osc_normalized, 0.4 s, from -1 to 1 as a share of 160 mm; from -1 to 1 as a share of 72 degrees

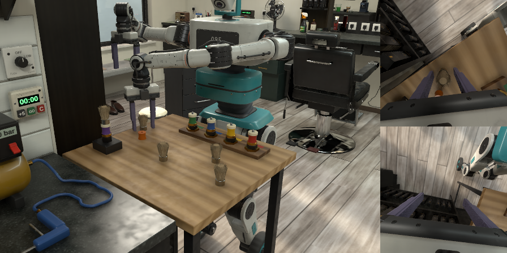R 256 -422 180, 0 0 -100, 0 100 0, 128. L 442 -141 16, 0 0 -100, -87 50 0, 64. Base. Camera 1379 803 542, -74 -56 -37, -61 80 0

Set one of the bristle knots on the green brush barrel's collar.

[0.000, 0.000, 0.000, 0.000, 0.000, 0.000, -1.00, 0.000, 0.000, 0.000, 0.000, 0.000, 0.000, 0.25, 0.000, 0.000, 0.000]
